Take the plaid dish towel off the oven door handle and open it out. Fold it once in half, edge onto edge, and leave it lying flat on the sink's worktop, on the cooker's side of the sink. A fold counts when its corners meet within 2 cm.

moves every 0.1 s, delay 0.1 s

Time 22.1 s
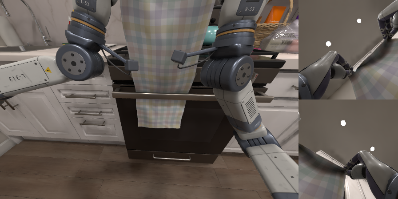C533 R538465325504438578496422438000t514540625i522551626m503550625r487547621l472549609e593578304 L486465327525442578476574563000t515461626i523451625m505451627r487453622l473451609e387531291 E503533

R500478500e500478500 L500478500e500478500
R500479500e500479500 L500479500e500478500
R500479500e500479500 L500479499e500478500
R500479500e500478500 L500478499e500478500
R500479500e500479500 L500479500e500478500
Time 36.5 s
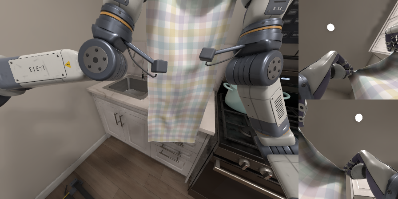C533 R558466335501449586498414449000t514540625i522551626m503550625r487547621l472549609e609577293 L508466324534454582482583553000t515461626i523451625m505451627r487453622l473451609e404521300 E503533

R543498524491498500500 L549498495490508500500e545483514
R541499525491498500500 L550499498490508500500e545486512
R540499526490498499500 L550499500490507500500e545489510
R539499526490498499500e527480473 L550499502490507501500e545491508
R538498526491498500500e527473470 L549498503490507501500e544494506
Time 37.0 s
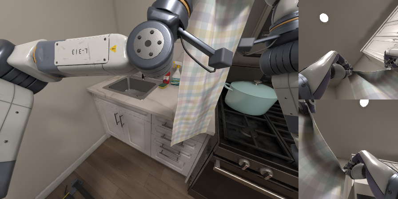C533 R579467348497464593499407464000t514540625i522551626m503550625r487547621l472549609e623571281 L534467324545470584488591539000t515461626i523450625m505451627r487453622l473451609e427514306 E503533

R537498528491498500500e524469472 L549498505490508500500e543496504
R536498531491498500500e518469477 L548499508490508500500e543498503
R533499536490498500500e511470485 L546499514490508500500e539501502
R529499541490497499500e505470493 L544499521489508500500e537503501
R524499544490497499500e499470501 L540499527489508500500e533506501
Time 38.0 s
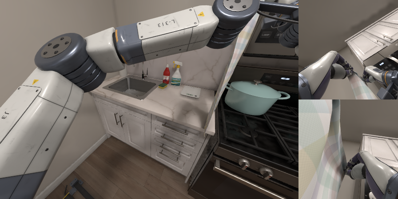C533 R606466390488497599499400497000t514540625i522551626m503550625r487547621l472549609e624541280 L576466347568500574494600506000t515461626i523450625m505451627r487453622l473451609e462513306 E503533

R504499552492499500500 L512500545492505500500e522512501
R499502552493499500500 L504502546493504500500e518511500
R488506547493500500500 L492506543493502501500
R477513543494500499500 L480511538494499502500
R470518533494501499500 L470517531495497502500
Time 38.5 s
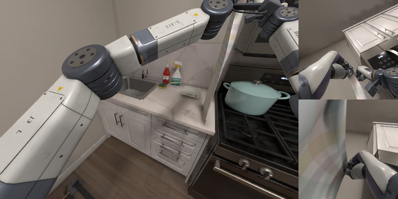C533 R602469415486509599499400509000t514540625i522551626m503550625r487547621l472549609e601533298 L577469369571510570492599493000t515460626i523450625m505451627r487453622l473451609e468518306 E503533

R466527527494501499500 L466525525496495503500
R470533520493501499500 L468533519495494504500e464502510
R474538516493501500500 L473539515494495506500e466502508
R479541513492501500500 L477541512494496506500e470503506
R480544511491500499500 L480544511494496506500e475505505
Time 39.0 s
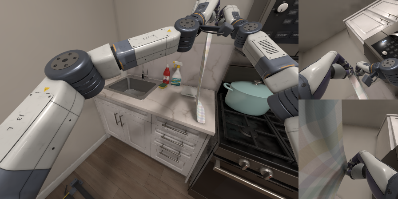C533 R587486425487522597498402521000t514540625i522551626m503550625r487547621l472549609e599535300 L562487379564522574486598483000t515460626i523450626m505451627r487453622l473451609e452521311 E503533

R482545510491500498500 L482546509493496506500e479506505
R484547509491500499500 L485547508493496506500e482506504
R487548508491500499500 L487547507492495506500
R489548507491501499500e501491497 L489547507492495506500
R490547507491501499500e497490499 L490547506492496506500
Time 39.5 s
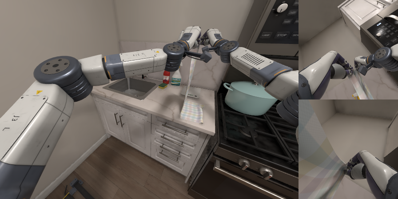C533 R579512429488537592496407537000t514541625i522551626m503550625r487547621l472549609e602533298 L554511383555537575479593470000t515460626i523450626m505451627r487453622l473451609e444525313 E503533

R490547506491501499500 L490548506493496506500
R489549506490500499500 L491548505493496505500e494511504
R490550506490500498500 L492550505492496505500e496511504
R492549506491500498500 L493549505492497505500e497512504
R493550505492500499500 L493550504493497505500e498514504
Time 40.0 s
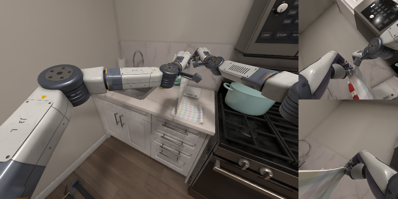C533 R575535432490550586494413550000t514541625i522551626m503550625r487547621l472549609e600533299 L549535386547550573473587457000t515460626i523450626m505451627r487453622l473451609e441530315 E503533

R493549505492500499500 L494549504493497504500e499514504
R493549505491500499500 L494548504493497504500e501514504
R493549504491500499500 L494550504493497505500e501516504
R494550504492500499500 L494550504493497504500e502518504
R495550504493500499500 L496549503493496504500e505519504
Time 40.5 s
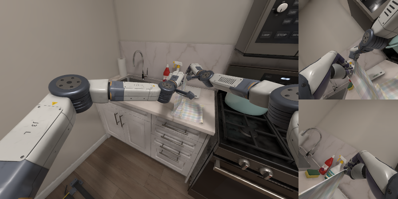C533 R571561434490562577493422562000t514541625i522551626m503550625r487547621l472549609e597538302 L546561388539562568470578446000t515460626i523450626m505451627r487453622l473451609e441537317 E503533

R496551504493500499500 L497550503494496504500e507521504
R497550503494500499500 L498550502495496503500e507521503
R497549502495500499500 L498549501495496502500
R498548501495501499500 L499548500495496503500
R499545501495500500500 L499545501496496503500e509522501
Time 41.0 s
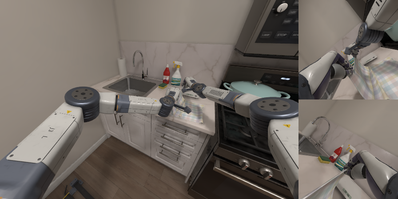C533 R569587435491571570491429570000t514541625i522551626m503550625r487547621l472549609e593550306 L544587389531571564470571436000t515460626i523450626m505451627r487453622l473451609e444549319 E503533

R499536501496500500500 L500536501497497502500e509517501
R501528500497500500500 L500527500497498501500e506512501
R500513500 L500514499
hold
L500499500
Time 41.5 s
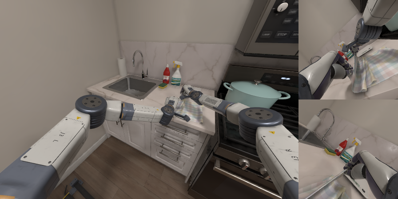C533 R569601435492574566491433574000t514541625i522551626m503550625r487547621l472549609e590561307 L544601389526574561471567432000t515460626i523450626m505451627r487453622l473451609e447557320 E503533

hold
hold
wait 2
B502504500
B505511500
B509520500
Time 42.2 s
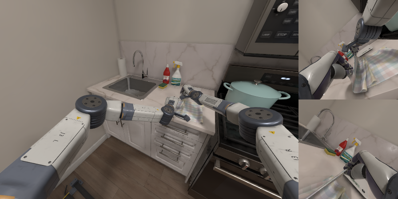C533 R569601435491574567491433574000t514541625i522551626m503550625r487547621l472549609e589561308 L544601389526574561471567432000t515460626i523450626m505451627r487453622l473451609e446557320 E503533

B513528500
B517536500
R498501501 B520543500
B523549500
B526553500
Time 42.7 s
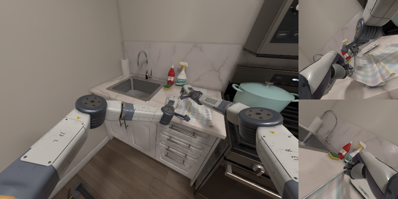C533 R569601435491574566491433574000t514541625i522551626m503550625r487547621l472549609e587561309 L544601389526574561471567432000t515460626i523450626m505451627r487453622l473451609e444557321 E503533

B528557500
B529561499
B531565499
B532567500
B532567500
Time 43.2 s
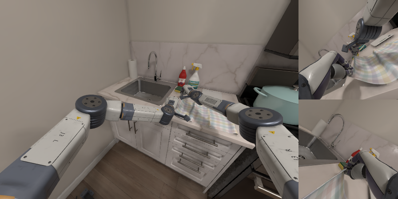C533 R569601435491574566491433574000t514541625i522551626m503550625r487547621l472549609e586561310 L544601389526574561471567432000t515460626i523450626m505451627r487453622l473451609e443557322 E503533

B531565500
B530564500
B529561500
B528558500
B525553500
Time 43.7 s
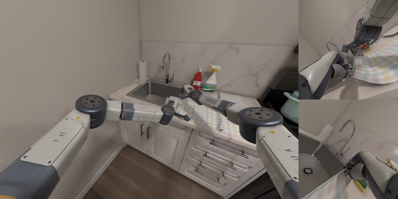C533 R569601435492574566491433574000t514541625i522551626m503550625r487547621l472549609e590561308 L544601389527574561471567432000t515460626i523450626m505451627r487453622l473451609e447557320 E503533

B523548500
B520541500
B516534500
B512527500
B509519499
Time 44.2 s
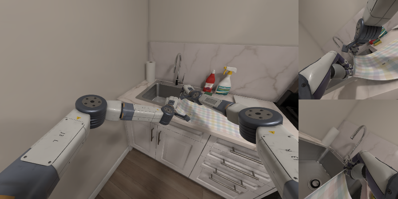C533 R569601435492574566491433574000t514541625i522551626m503550625r487547621l472549609e591561307 L544601389527574561471567432000t515460626i523450626m505451627r487453622l473451609e448557319 E503533

B505510500
hold
hold
hold
hold
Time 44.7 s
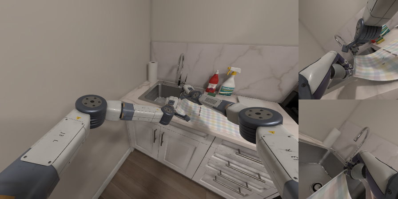C533 R569601435492574566491433574000t514541625i522551626m503550625r487547621l472549609e590561308 L544601389526574561471567432000t515460626i523450626m505451627r487453622l473451609e447557320 E503533

hold
hold
hold
hold
hold
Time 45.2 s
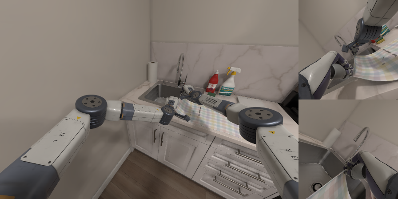C533 R569601435492574566491433574000t514541625i522551626m503550625r487547621l472549609e590561308 L544601389526574561471567432000t515460626i523450626m505451627r487453622l473451609e447557320 E503533

hold
hold
B498496500
B495489500
B490479500
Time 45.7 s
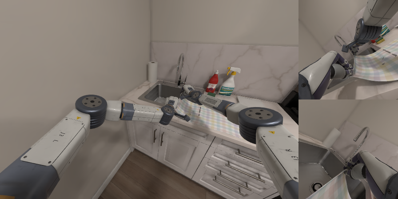C533 R569601435492574566491433574000t514541625i522551626m503550625r487547621l472549609e592561307 L544601389527574561471567432000t515460626i523450626m505451627r487453622l473451609e449557319 E503533

B486470500
B482462500
B478455500
B476449500
B474443500
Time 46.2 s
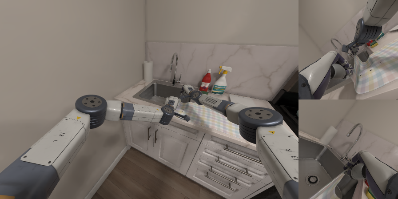C533 R569601435492574566491433574000t514541625i522551626m503550625r487547621l472549609e593561306 L544601389527574561471567432000t515460626i523450626m505451627r487453622l473451609e451557318 E503533

B471439500
B469436501
B469435501
B469435500
B469436500
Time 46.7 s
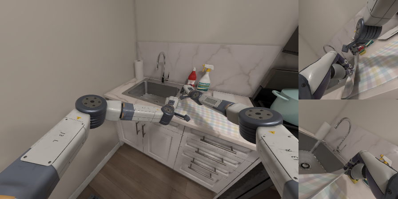C533 R569601435492574566491433574000t514541625i522551626m503550625r487547621l472549609e590561308 L544601389526574561471567432000t515460626i523450626m505451627r487453622l473451609e447557320 E503533

B470437500
B472441500
B474446500
B477452500
B480458500
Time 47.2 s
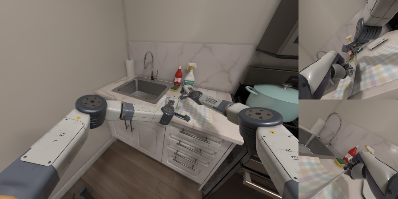C533 R569601435491574567491433574000t514541625i522551626m503550625r487547621l472549609e592561307 L544601389526574561471567432000t515460626i523450626m505451627r487453622l473451609e449557319 E503533

B484466500
B488475500
B492485500
B497493500
hold
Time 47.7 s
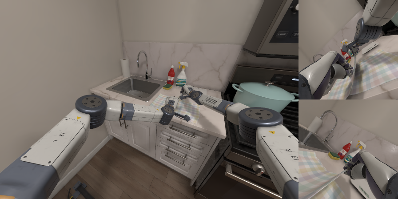C533 R569601435491574567491433574000t514541625i522551626m503550625r487547621l472549609e590561308 L544601389526574561471567432000t515460626i523450626m505451627r487453622l473451609e447557320 E503533

hold
hold
hold
hold
hold
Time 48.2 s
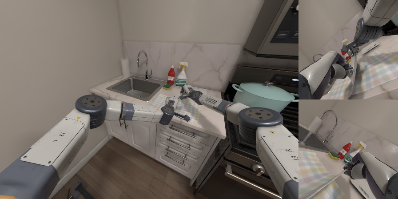C533 R569601435492574566491433574000t514541625i522551626m503550625r487547621l472549609e590561308 L544601389526574561471567432000t515460626i523450626m505451627r487453622l473451609e447557320 E503533

hold
hold
hold
R509501500499500500500 L509501500499500500500
R519503501 L519503500498500501500
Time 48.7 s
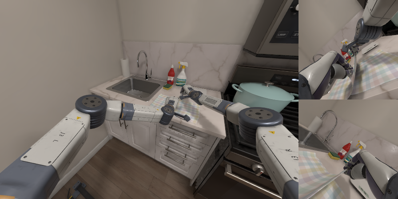C533 R570601435492575566491433574000t514541625i522551626m503550625r487547621l472549609e591561308 L545601389526575561471567431000t515460626i523450626m505451627r487453622l473451609e449557320 E503533

R532505501498500500500 L532505500498500501500
R541507499497500499500 L541507499498500501500e538518494
R548510496496500499500 L547509496497500502500e543528490
R547512493497500500500 L547512492e545534486
R544515489 L544514489498500501500e543536482
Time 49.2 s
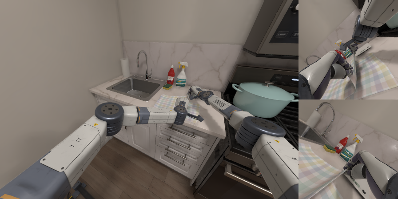C533 R590605434492578562490438577000t514541625i522551626m503550625r487547621l472549609e593572305 L565605388525578557469562428000t515460626i523450626m505451627r487453622l473451609e468567316 E503533

R539516487499501500500 L539516487e539533480
R531514488 L530515488e531525481
R521510490 L521511490
R511505495 L510506494
hold
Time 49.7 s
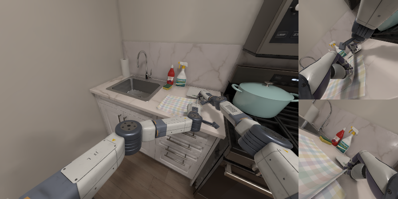C533 R604612429493579561491438578000t514541625i522551626m503550625r487547621l472549609e597577302 L579612382524579557469562428000t515460626i523450626m505451627r487453622l473451609e482578308 E503533

R499500501
hold
hold
R499497497 L498499497
R497496493 L494497494
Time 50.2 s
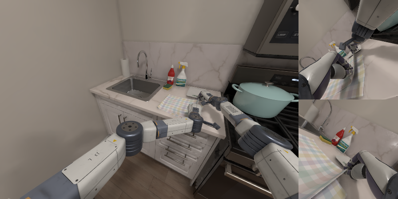C533 R604612429493579561491438578000t514541625i522551626m503550625r487547621l472549609e597577302 L579612382524579557469562428000t515460626i523450626m505451627r487453622l473451609e482578308 E503533

R496495487 L491496491
R495496483500499500500 L490495488499500500500
R497498481 L490498485
R498501481 L492500485
R499502484 L495502488
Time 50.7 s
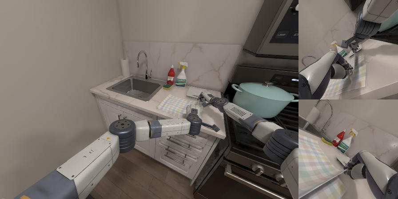C533 R603610420493579561490438578000t514541625i522551626m503550625r487547621l472549609e613571292 L574610376524579556469561427000t515460626i523450626m505451627r487453622l473451609e474579311 E503533

R500502489 L497502491
R500502494
L499501499
hold
hold
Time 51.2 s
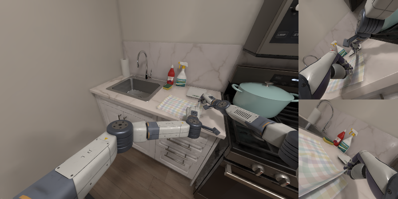C533 R603611417492579561490438578000t514541625i522551626m503550625r487547621l472549609e616569289 L573611373524579556469561427000t515460626i523450626m505451627r487453622l473451609e472580312 E503533

hold
R502502499 L501502499
R503505498499500500500 L503504498
R505508497 L504508497501500500500
R504509497 L505509496
R504510498 L504509497
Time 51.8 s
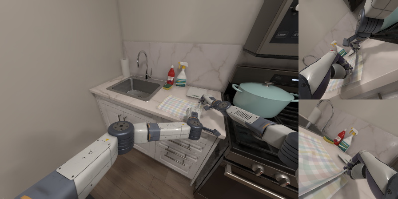C533 R604613416492579561490439579000t514541625i522551626m503550625r487547621l472549609e616571289 L574613373524579557469562428000t515460626i523450626m505451627r487453622l473451609e473581311 E503533

R503507499 L503507498
R501504499 L501504499
hold
R500500500
hold
hold
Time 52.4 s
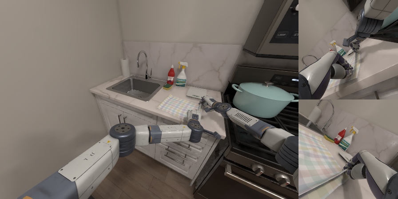C533 R605615416492579561490439579000t514541625i522551626m503550625r487547621l472549609e616574288 L575615372524579557469562428000t515460626i523450626m505451627r487453622l473451609e474583310 E503533

hold
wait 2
Re500503499
Re500505499
Re499507498 Le501495502
Re499508498 L500500500
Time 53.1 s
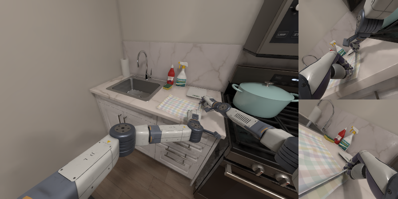C533 R605615416492579561490439579000t514541625i522551626m503550625r487547621l472549609e616576288 L575615372524579557469562428000t515460626i523450626m505451627r487453622l473451609e474582310 E503533

Re498510498
Re498511498
R500500500e497513498
Re496515498
Re495516498
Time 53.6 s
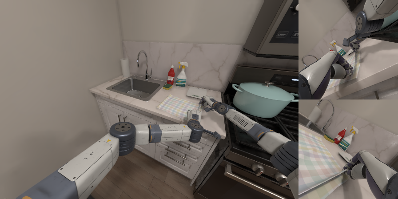C533 R605615416492579561490439579000t514541625i522551626m503550625r487547621l472549609e614582287 L575615372524579557469562428000t515460626i523450626m505451627r487453622l473451609e474581310 E503533

Re493517498
Re492518499
Re491517499
Re489518500
Re488517501
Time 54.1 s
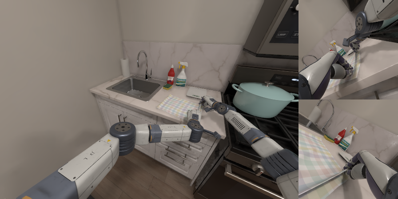C533 R605615416492579561490439579000t514541625i522551626m503550625r487547621l472549609e610591286 L575615372524579557469562428000t515460626i523450626m505451627r487453622l473451609e474581310 E503533

Re486517501
Rt502514496i498491497m501497499r500501501l500501500e487514502 Lt501484495i498508497m500505497l499499500
R500499501t502505498i499499499m501503500r500507501l499505500 L500499501t501493497i498500499m499498498r499494500l499495500
R500499502t501494499i499509500m501510500r500514501l499512501e494504503 L501499501t501505499i499491500m499489499r499483502l499487500
R500498503t501488499i499513500m500514500r500515500l500516500 L501498502t501511499i499486501m500488500r500484500l500486500
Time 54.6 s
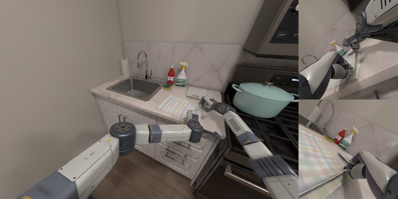C533 R605615416492579561490439579000t514541625i522552626m504552626r487549622l472551609e605596287 L575615372524579557469562428000t514460626i522450626m504450627r487451622l472449609e475581310 E503533

R499499503t502487500i499515500m500511500 L501498502t501512499i499486499m500488499
R500497503t501492500i500507500m500505500r500506499 L501498503t500508499i500492499r501496499l501493500
R500498501l500503500 L501498501
R503498499i500498500r500501500 L500498498m500499500
R506498496 L500498494
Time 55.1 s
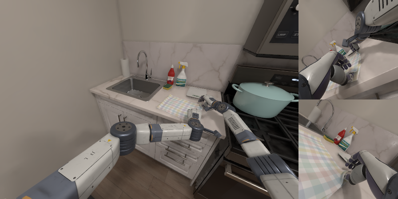C533 R605614417492579561490439579022t515529624i521566626m504565625r487565621l472567609e604596288 L576614373524579557469562428021t515471624i521435625m504435625r488435622l473433609e475581310 E503533

R509497494 L499498490
R511496490 L498497486
R511494486 L494495483
R511489479 L489490479
R509481471 L481484474
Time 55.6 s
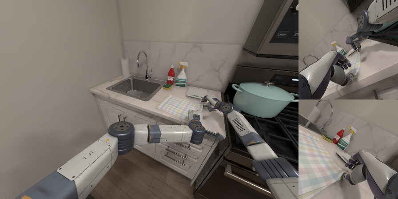C533 R610612412493579561490439579021t516528624i521564626m504565625r487565622l472567610e610597282 L574612366524579557469562428022t515472624i521435625m504435625r488435622l473433609e471581311 E503533

R507476463 L473479471e472492511
R504471459 L467476470
R502470457 L463474472
R500470456 L461475479
R500472454 L459476487e463489507
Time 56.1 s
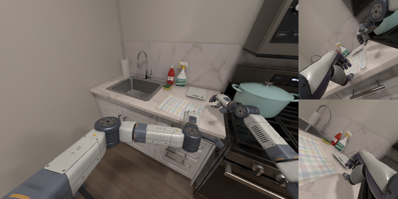C533 R613599392493579561490439578021t516528624i521564626m504565625r487565622l472568610e625596263 L559601352525578557469562428022t515472624i521435625m504435625r488435622l473433609e454578316 E503533

R500474453 L457477494e460485506
R499476453 L456478498
R498476452 L454478500
R498476452 L455479500e456487498
R498476455e514474458 L457480500e458485496
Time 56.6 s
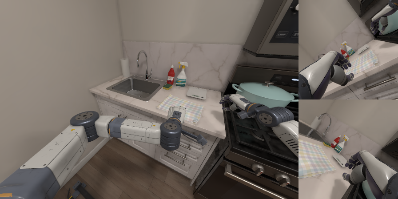C533 R612585368493579561490439578021t516528624i521564626m504565625r487565622l472568610e637584240 L536589349525578557469562428022t515472624i521435625m504435625r488435622l473433609e432572317 E503533

R498479461e505493467 L462481500
R499485469e499505477 L470486501
R500490479e498507484 L480491502
R502495490e499503492 L491496501
R502499497
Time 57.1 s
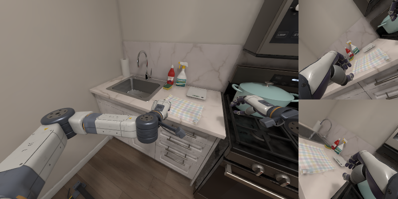C533 R612577351493579561490439578021t516528624i521564626m504565625r487565622l472568610e638584229 L521582349525578557469562428022t515472624i521435625m504435625r488435622l473433609e418568315 E503533

hold
hold
hold
hold
hold
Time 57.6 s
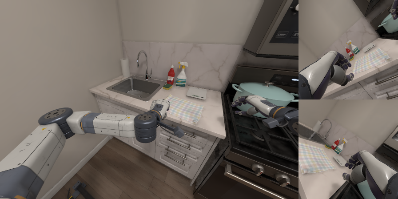C533 R612577351492579561490439579021t516528624i521564626m504565625r487565622l472568610e638584229 L521582349524579557469562428022t515472624i521435625m504435625r488435622l473433609e418568315 E503533

hold
hold
hold
hold
hold
